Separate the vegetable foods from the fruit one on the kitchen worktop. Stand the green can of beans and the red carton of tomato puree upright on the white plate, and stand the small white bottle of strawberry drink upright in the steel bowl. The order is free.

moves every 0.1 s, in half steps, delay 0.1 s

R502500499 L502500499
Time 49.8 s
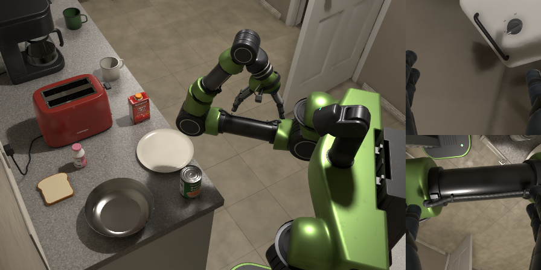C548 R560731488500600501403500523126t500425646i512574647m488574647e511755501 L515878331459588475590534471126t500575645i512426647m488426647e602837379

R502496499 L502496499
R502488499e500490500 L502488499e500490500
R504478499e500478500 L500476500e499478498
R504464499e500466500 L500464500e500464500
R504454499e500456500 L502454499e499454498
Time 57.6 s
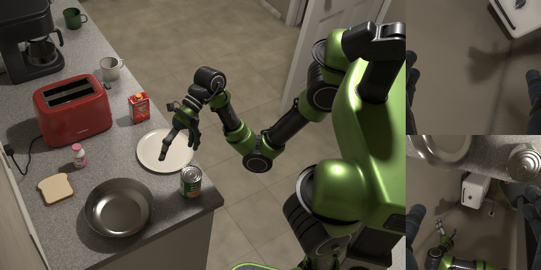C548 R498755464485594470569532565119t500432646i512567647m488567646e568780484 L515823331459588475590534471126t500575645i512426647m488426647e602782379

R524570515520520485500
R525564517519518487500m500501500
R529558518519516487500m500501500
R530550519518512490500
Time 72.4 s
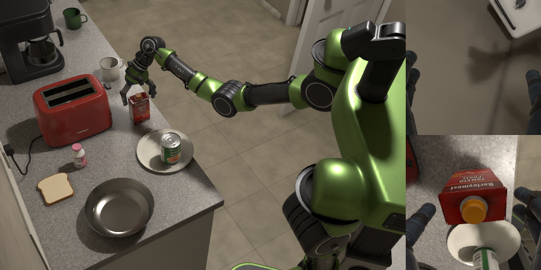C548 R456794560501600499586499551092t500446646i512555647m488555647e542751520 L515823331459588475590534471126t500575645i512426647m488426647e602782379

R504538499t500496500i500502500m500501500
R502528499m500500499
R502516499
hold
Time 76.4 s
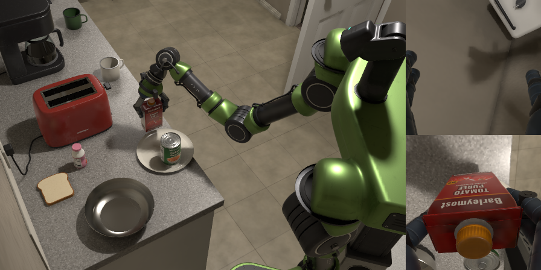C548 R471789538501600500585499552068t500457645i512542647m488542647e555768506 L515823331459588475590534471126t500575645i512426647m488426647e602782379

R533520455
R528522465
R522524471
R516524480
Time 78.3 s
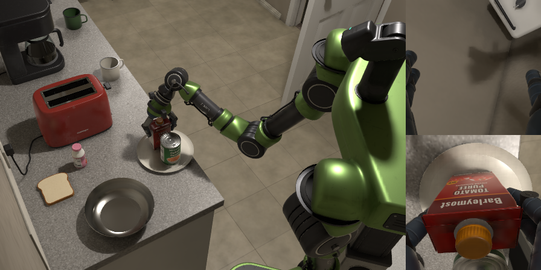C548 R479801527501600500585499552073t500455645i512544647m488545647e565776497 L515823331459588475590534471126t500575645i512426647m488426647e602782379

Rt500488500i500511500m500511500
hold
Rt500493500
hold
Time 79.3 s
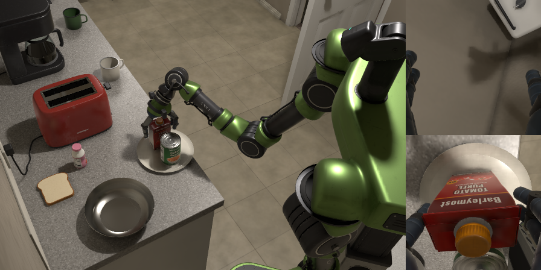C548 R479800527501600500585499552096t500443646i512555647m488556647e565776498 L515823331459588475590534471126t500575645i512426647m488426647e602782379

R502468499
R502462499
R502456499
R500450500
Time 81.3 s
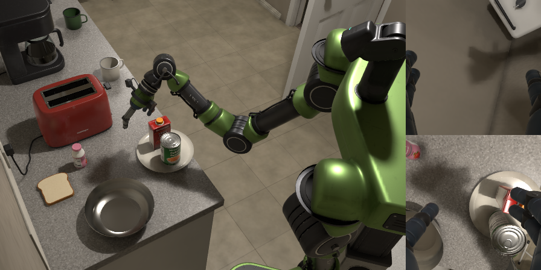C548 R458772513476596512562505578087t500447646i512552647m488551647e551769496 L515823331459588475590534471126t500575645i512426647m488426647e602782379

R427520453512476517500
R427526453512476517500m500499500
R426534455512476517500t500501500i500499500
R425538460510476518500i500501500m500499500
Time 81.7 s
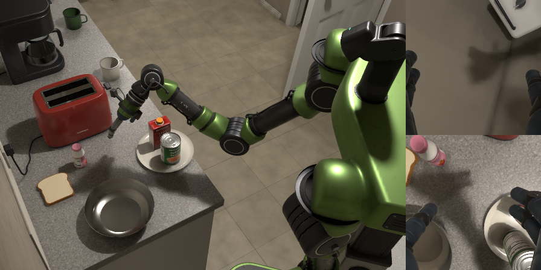C548 R445776505466593515550504587088t500447645i512552647m488551647e548768493 L515823331459588475590534471126t500575645i512426647m488426647e602782379

R428542461510476516500t500505500i500496500m500496500
R433544465510478516500t500502500i500498500m500499500
R441546469509480514500t500506500i500495500m500495500
R447546476509482514500t500499500i500499500m500501500
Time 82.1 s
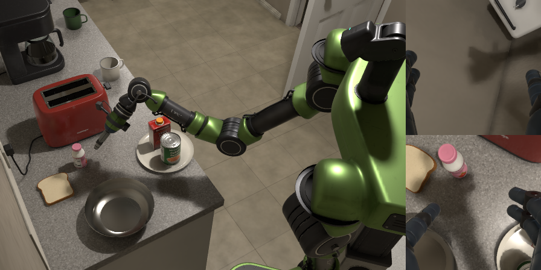C548 R431784498455588515536502593081t500451645i512549647m488549647e544765490 L515823331459588475590534471126t500575645i512426647m488426647e602782379

R454540482508484512500t500499500m500501500
R462536488506486511500i500501500
R470532493505488509500
R476528498505490509500
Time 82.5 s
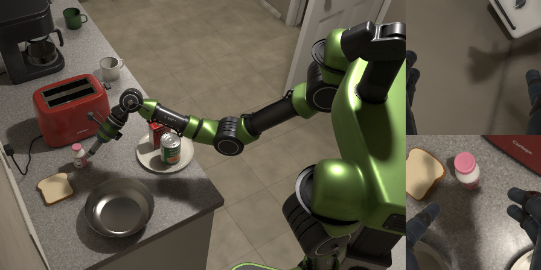C548 R424791495448584514527500596082t500450646i512549647m488549647e541763489 L515823331459588475590534471126t500575645i512426647m488426647e602782379

R481520500504492507500
R487514500502494506500
R494506500
hold
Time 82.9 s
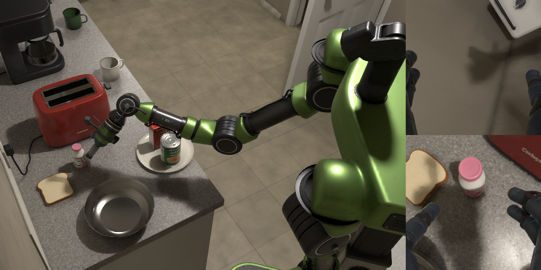C548 R421794495445583514524499597082t500450646i512549647m488549647e540762489 L515823331459588475590534471126t500575645i512426647m488426647e602782379

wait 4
R503500501
hold
hold
hold
R500502500
R496508499
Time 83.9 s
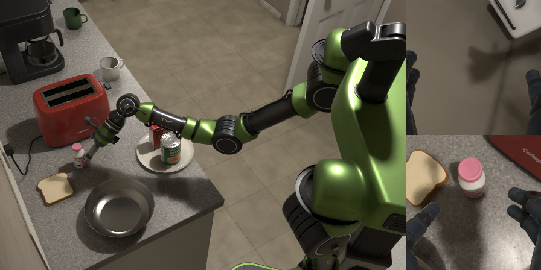C548 R421794495445582514523500597082t500450646i512549647m488549647e540762489 L515823331459588475590534471126t500575645i512426647m488426647e602782379

R492516501
R486522503t500501500m500499500
R480530503t500504500i500497500m500497500
R476534504t500503500
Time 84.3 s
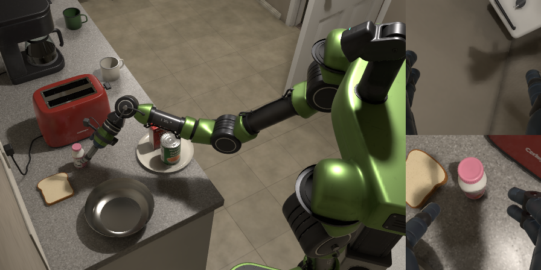C548 R419798496445582514523499597082t500450645i512549647m488549647e538761490 L515823331459588475590534471126t500575645i512426647m488426647e602782379

R474536505t500503500m500497500
R475536506t500502500i500497500m500497500
R475534508t500504500
R475532508t500503500i500497500m500497500
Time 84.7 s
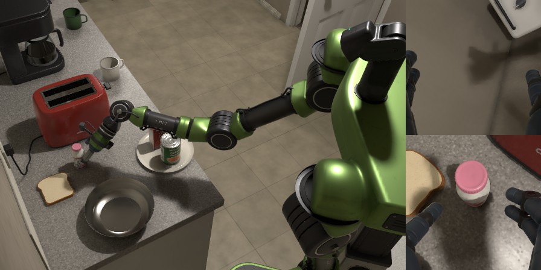C548 R414803496445582514523500597075t500454645i512546647m488546647e535757490 L515823331459588475590534471126t500575645i512426647m488426647e602782379

R477530506t500503500
R479528505t500506500i500495500m500494500
R485524505t500502500i500499500m500498500
R491516505t500499500i500499500
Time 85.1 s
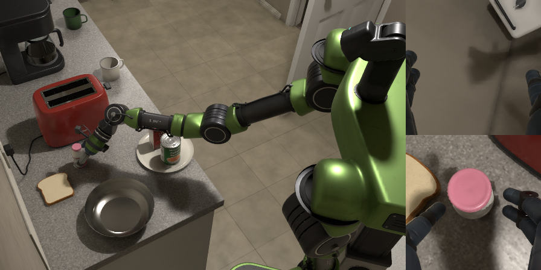C548 R410809498445582514523500597068t500458646i512543647m488542647e530751492 L515823331459588475590534471126t500575645i512426647m488426647e602782379

R497508503
hold
hold
Rt500504500i500496500m500496500
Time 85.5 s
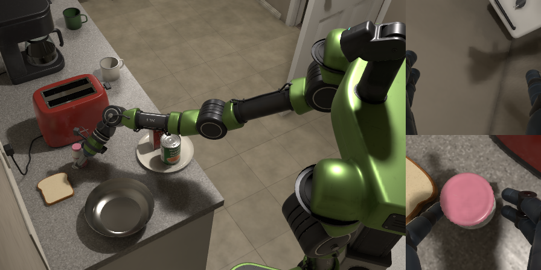C548 R408812498445582514523500597067t500458646i512542647m488541647e527747492 L515823331459588475590534471126t500575645i512426647m488426647e602782379

Rt500512500i500488500m500488500
Rt500512500i500488500m500488500
Rt500512500i500488500m500488500
Rt500502500i500499500m500499500
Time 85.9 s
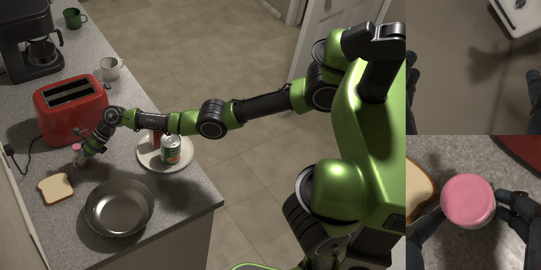C548 R408812498445582514523500597046t500468646i512531647m488531647e527747492 L515823331459588475590534471126t500575645i512426647m488426647e602782379

Rt500505499i500496499m500496499
Rt500509498i500493499m500493499
Rt500512497i500490498m500490498
hold
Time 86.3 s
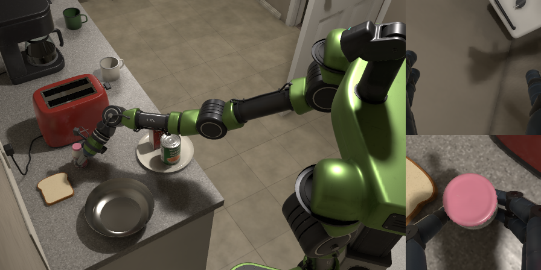C548 R408812498445582514523500597035t500474645i512526646m488526646e527747492 L515823331459588475590534471126t500575645i512426647m488426647e602782379

Rt500510497i500491498m500492498
hold
hold
R502492499
R502486499
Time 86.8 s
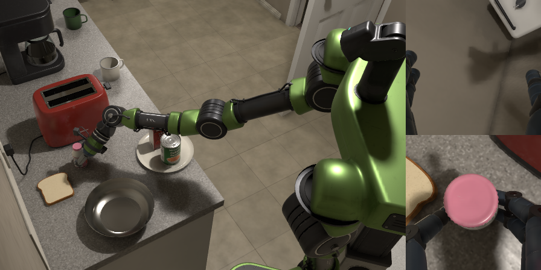C548 R408812498445582514523500597034t500475645i512526646m488525646e527747492 L515823331459588475590534471126t500575645i512426647m488426647e602782379

R502478499
R504468499
R507460496
R511454494
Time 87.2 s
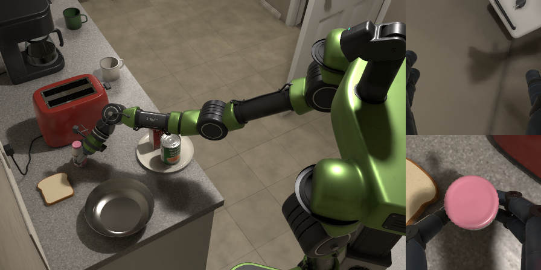C548 R408808498445582514523500597034t500475645i512526646m488525646e528748492 L515823331459588475590534471126t500575645i512426647m488426647e602782379

R515450493
R516444490500498500500
R518442483500496500500
R522440478500494500500
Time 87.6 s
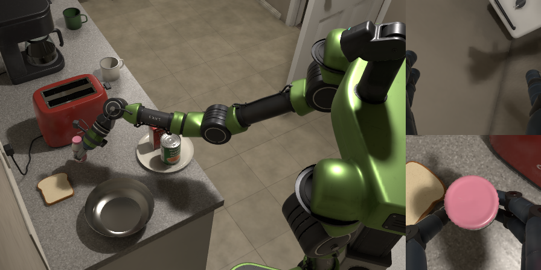C548 R410800497445582513523500597034t500475645i512526646m488525646e531752491 L515823331459588475590534471126t500575645i512426647m488426647e602782379

R530438469500492500500
R538438462500492500500
R545442453500492500500
R552448447500492500500
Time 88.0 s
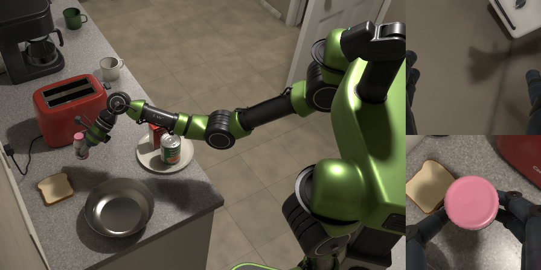C548 R415790491444582511519500598034t500475645i512526646m488525646e534756489 L515823331459588475590534471126t500575645i512426647m488426647e602782379

R556452441500492500500
R559458436500492500500
R561468431500492500500
R562476426500492500500
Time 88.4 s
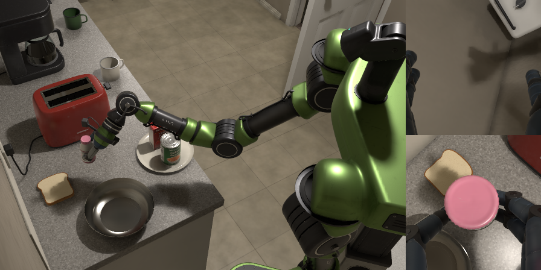C548 R424782481444582508514499599034t500475645i512526646m488525646e540762485 L515823331459588475590534471126t500575645i512426647m488426647e602782379

R561482424500492500500
R561486424500490500500
R560494427500490500500
R560500429499492498500
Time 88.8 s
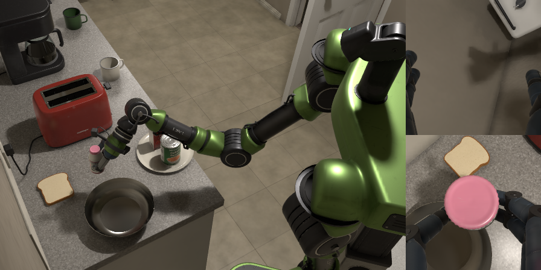C548 R434779468443582506509499600034t500475645i512526646m488525646e546768480 L515823331459588475590534471126t500575645i512426647m488426647e602782379

R559510431499492498500
R556520435500492500500
R552530442500492500500
R546536449500492500500
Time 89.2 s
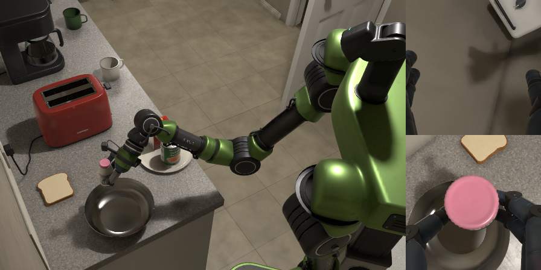C548 R443782456443582503504499600034t500475645i512526646m488525646e554773476 L515823331459588475590534471126t500575645i512426647m488426647e602782379

R540542457500492500500
R536548463500492500500
R528552470500492500500
R520550477
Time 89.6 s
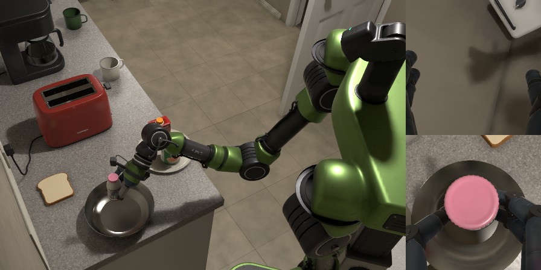C548 R450789448443582501500499600034t500475645i512526646m488525646e561777474 L515823331459588475590534471126t500575645i512426647m488426647e602782379

R513550487498496501500
R508546493
R508544497
R506538498500500500500 L503498501
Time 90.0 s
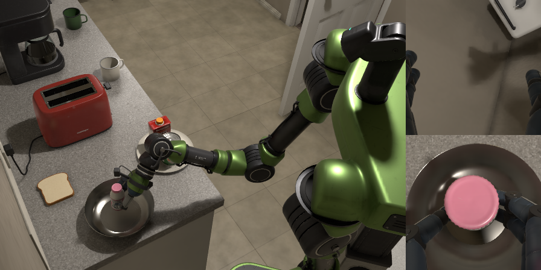C548 R452798446443582499497500600034t500475645i512526646m488525646e565779474 L515823331459588475590534471126t500575645i512426647m488426647e602782379

R506534500
R506528500
R504520501
R503514501
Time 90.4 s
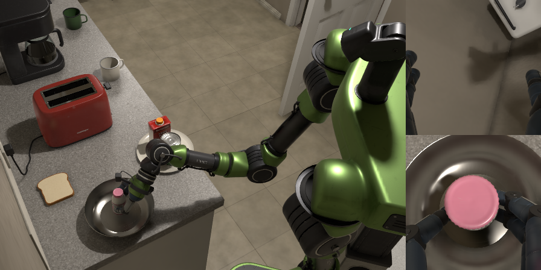C548 R452804446443582499498499600034t500475645i512526646m488525646e567779474 L515823331459588475590534471126t500575645i512426647m488426647e602782379

R503508501
hold
hold
hold
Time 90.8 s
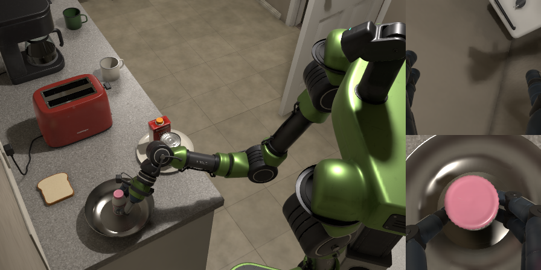C548 R452806446443582499498499600034t500475645i512526646m488525646e568780474 L515823331459588475590534471126t500575645i512426647m488426647e602782379

R503498501
R503502501
R503506501
R502510499
R502510499
R503512501
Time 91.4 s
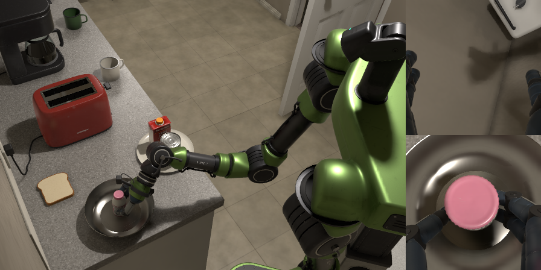C548 R452807446443582499498499600034t500475645i512526646m488525646e568780474 L515823331459588475590534471126t500575645i512426647m488426647e602782379

R503514501
R501514502
R501510502
R501506502
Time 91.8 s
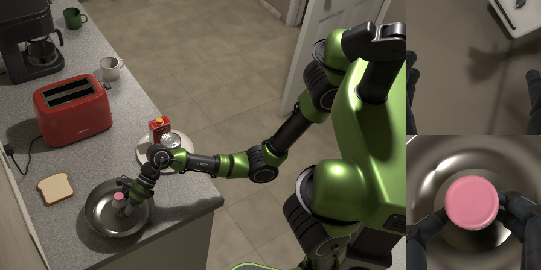C548 R452810446443582499498499600034t500475645i512526646m488525646e569780474 L515823331459588475590534471126t500575645i512426647m488426647e602782379

R503502501
hold
hold
R503502501t500504499i500495499m500496499
Rt500499500i500499500m500499500
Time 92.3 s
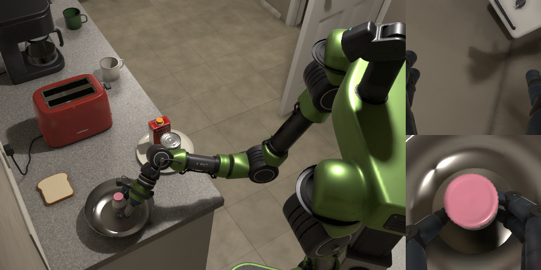C548 R452810446443582499498499600034t500475645i512526646m488525646e569780474 L515823331459588475590534471126t500575645i512426647m488426647e602782379

Rt500499500i500502500m500502500
Rt500498500i500503500m500503500
Rt500497500i500504500m500504500
Rt500492500i500508500m500508500
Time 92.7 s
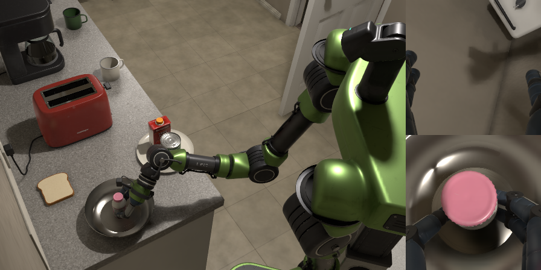C548 R452811446443582499498499600038t500472645i512528646m488528646e569780474 L515823331459588475590534471126t500575645i512426647m488426647e602782379

Rt500484500i500515500m500516500
Rt500485500i500514500m500515500
Ri500510500
Rt500495500m500504500
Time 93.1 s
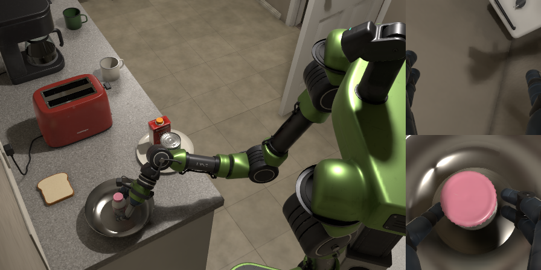C548 R452811446443582499498499600068t500457645i512542647m488542646e569780474 L515823331459588475590534471126t500575645i512426647m488426647e602782379

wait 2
R504496501i500501500m500501500
R508490499
R515482499t500498500i500502500m500502500
R521474499
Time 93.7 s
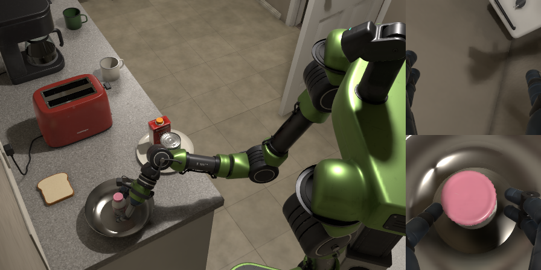C548 R453810446443582499498499600074t500454645i512545647m488545646e569780474 L515823331459588475590534471126t500575645i512426647m488426647e602782379

R527466499t500497500i500502500m500503500
R532456500i500502500
R539444502t500497500i500503500m500503500
R543434502
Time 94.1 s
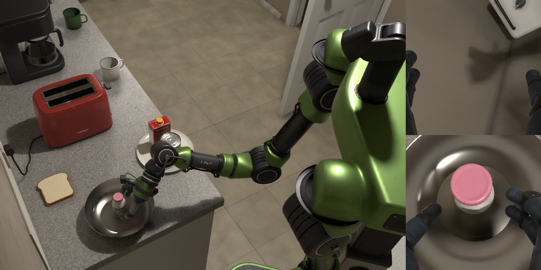C548 R456805446443582499497499600079t500451645i512547647m488547646e571781474 L515823331459588475590534471126t500575645i512426647m488426647e602782379

R547426503t500497500i500504500m500504500
R549420502m500503500
R549418502t500496500i500504500m500504500
R549416502
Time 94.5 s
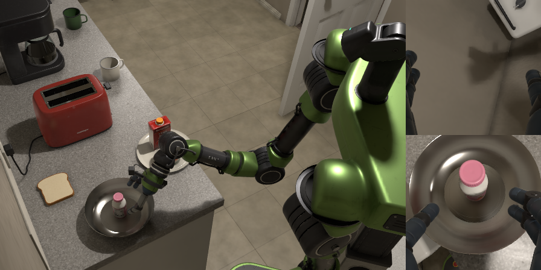C548 R465791446443582499498499600086t500448645i512551647m488551646e575782474 L515823331459588475590534471126t500575645i512426647m488426647e602782379

R546416504t500496500i500504500m500503500
R541416503
R537418504t500497500i500503500m500503500
R535422505
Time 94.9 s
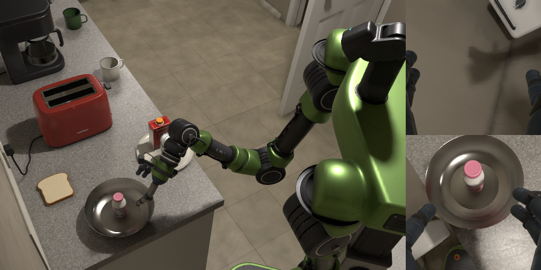C548 R472777447443582499498499600094t500444645i512555647m488554646e574782474 L515823331459588475590534471126t500575645i512426647m488426647e602782379

R533428504t500498500i500502500m500503500
R530438502
R526452502t500498500i500502500m500502500
R522462501
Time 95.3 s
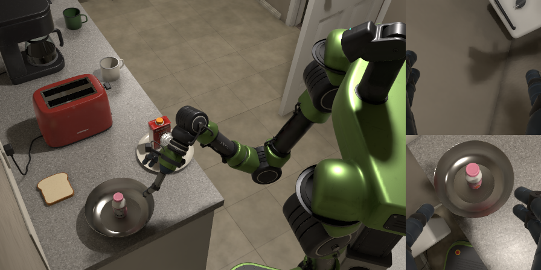C548 R477765447443582499498499600098t500442645i512557647m488557647e570781474 L515823331459588475590534471126t500575645i512426647m488426647e602782379

R515474501
hold
hold
hold
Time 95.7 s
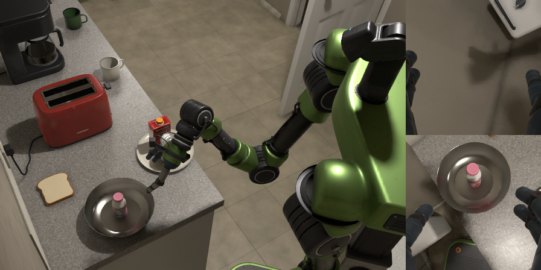C548 R479761447443582499498499600100t500441645i512558647m488558647e569780473 L515823331459588475590534471126t500575645i512426647m488426647e602782379

hold
hold
hold
hold
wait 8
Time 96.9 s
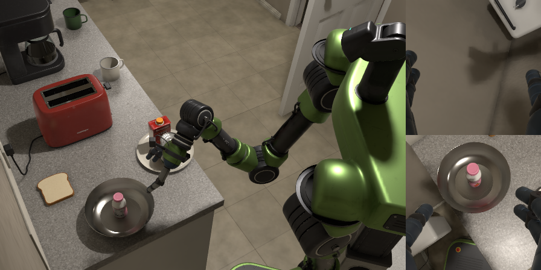C548 R479761447443582499498499600100t500441645i512558647m488558647e569780473 L515823331459588475590534471126t500575645i512426647m488426647e602782379

hold
hold
hold
hold
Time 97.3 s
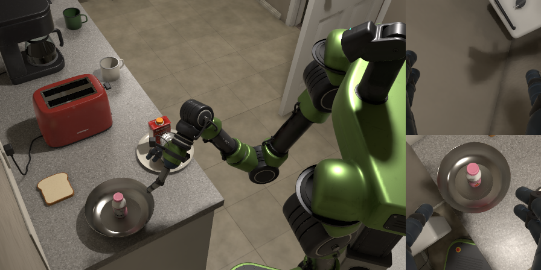C548 R479761447443582499498499600100t500441645i512558647m488558647e569780473 L515823331459588475590534471126t500575645i512426647m488426647e602782379

done
